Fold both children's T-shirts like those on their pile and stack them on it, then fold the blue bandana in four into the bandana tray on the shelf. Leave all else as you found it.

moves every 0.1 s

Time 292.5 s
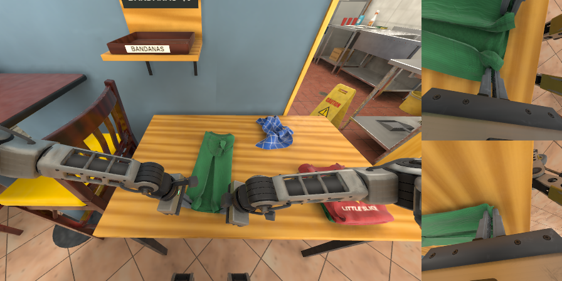C545 R508629296467593514485509401006e597562285 L478629301535594504487509401005e395544291 E500545

R501503503 L500501503
R501503503 L501501503
R501503503 L501500502e503497503
L500500502
R501503502 L500501501
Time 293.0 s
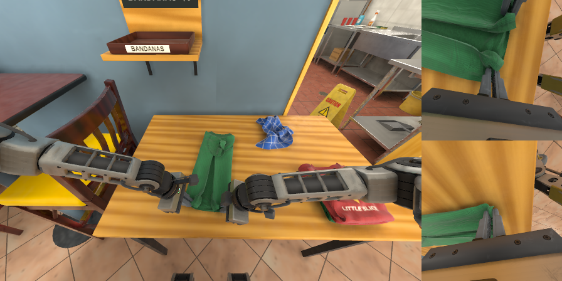C545 R508628297467593513485509401006e597562285 L479629302535594504487509401005e396543292 E500545

hold
hold
R501498501499500500500 L499496499499500500500
R501493500498500500500 L499490499498500501500
R501487500497500500500 L500485499497500501500
R501483499497500500500 L500483498497500500500
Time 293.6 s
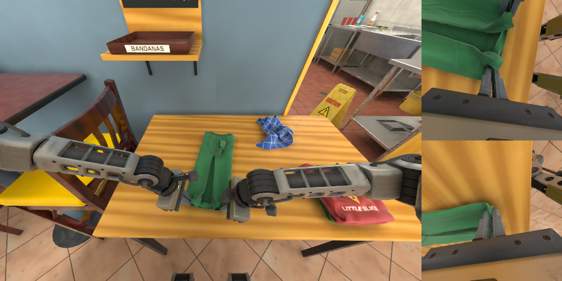C545 R508624297466594510485506401006e597560285 L478624301534594501487506401005e396541292 E500545

R501479498497499500500 L500481498497501500500
R501476498496499500500 L500478497496501501500
R500473497494499501500e503482506 L500474497494501501500
R499471497493499501500 L500471496493501501500
R499468496493499501500 L500468496493501501500
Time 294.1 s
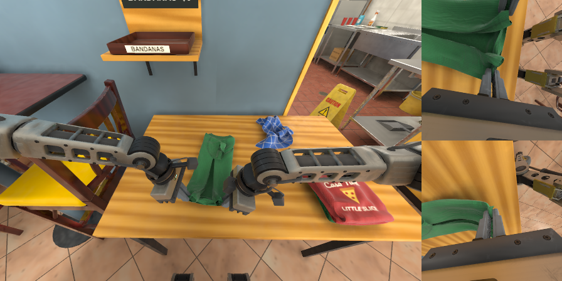C545 R508610295465594501487496401006e599553288 L478611299533594492486496401005e394534291 E500545

R500466496493499501500 L499467496493501501500
R500465496493498501500e502491502 L499466496492502501500e498481499
R499466495493498501500e500483505 L499466496492502501500
R499468495493499501500 L499466497494501501500
R498468497494499501500 L499467497495501501500
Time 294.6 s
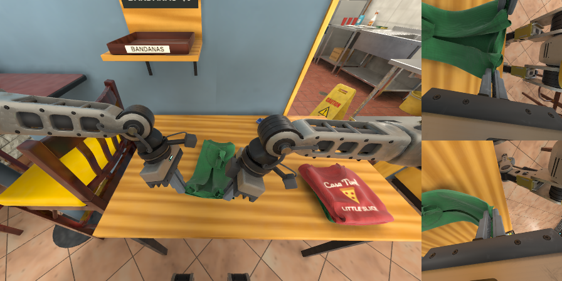C545 R508592293463592488489484402006e600544290 L478592297531593480484484403005e393524290 E500545

R499470497495499501500 L500470496494501501500
R500472498495499500500 L500472497494501500500
R501475498495499500500 L500474498495501500500
R500476498496499501500 L500475499496501501500
R501479498496499501500 L501478499497500501500
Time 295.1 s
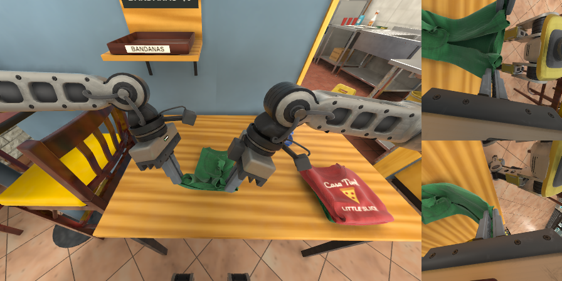C545 R508577291462591480491476403006e599538292 L478577296530591471482475405005e393519290 E500545

R501483499497500500500 L501482498497500500500
R500491500498500500500 L500490498
R500497500
L500500500
hold
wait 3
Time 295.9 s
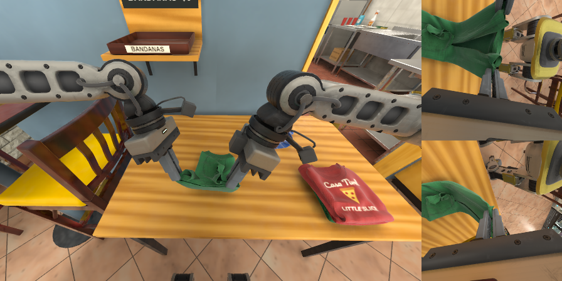C545 R508574291462590478492473404006e599536292 L478574295530590469482473405005e393518290 E500545

R501503506 L500503506
R501505512 L501506512
R502507516 L502508515e508499506
R503508516 L503509517e509500507
R503509517501500500500 L503509518501500500500
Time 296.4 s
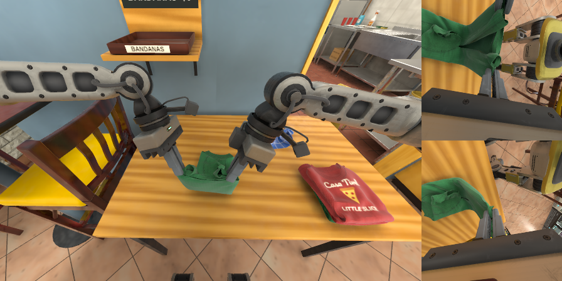C545 R509577297462590478492473404006e599538292 L479577301530590469482473405005e396518292 E500545

R503510519 L502510519
R503510522501500499500 L503511522501500500500
R503511523 L503511524
R503512524501500500500 L504511525501500500500
R504512525 L504511526502500500500
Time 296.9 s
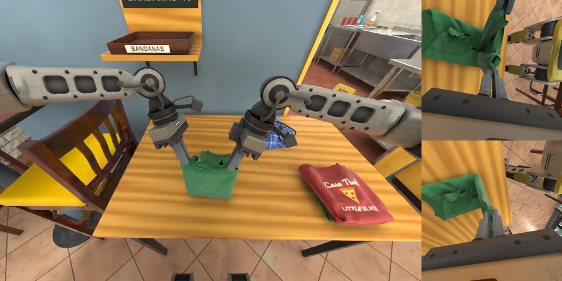C545 R511583309463590479492474404006e597540293 L481582313530591470482474405005e401522296 E500545

R505511527502501500500 L504512528
R506511528 L504512528502499500500
R506512529502500500500 L505512529
R506514529 L505512530502500500500
R506515528502500499500e492501505 L505514529502500500500
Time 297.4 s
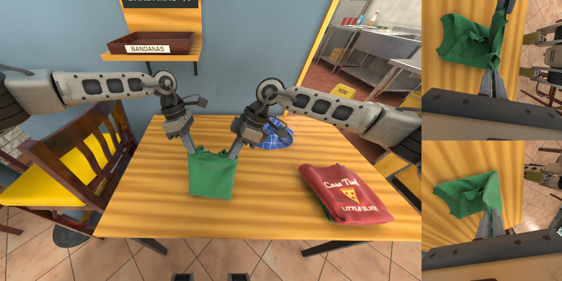C545 R514589324463591482491477403006e594543295 L483589329530591472482477404005e410526301 E500545

R505516526 L506517527
R504517526502501500500 L505519525502499500500
R504521525502501500500 L505520525
R504522525 L504521524502500500500
R504523523 L504522522502500500500
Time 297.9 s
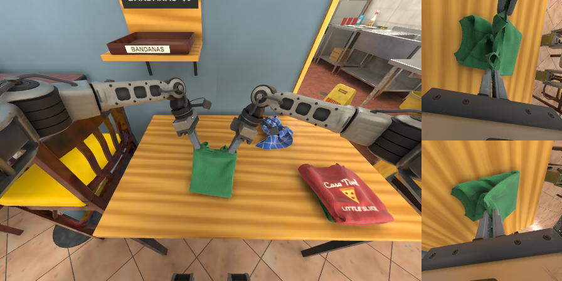C545 R516600338463592484490479403006e588546297 L486599343530592475483479404005e421533306 E500545

R504523520502500500500 L503524519502500500500
R503522516 L503524517502499500500
R502521513502500499500 L503522514
R502520512 L503521512
R502520509 L503520510501500500500
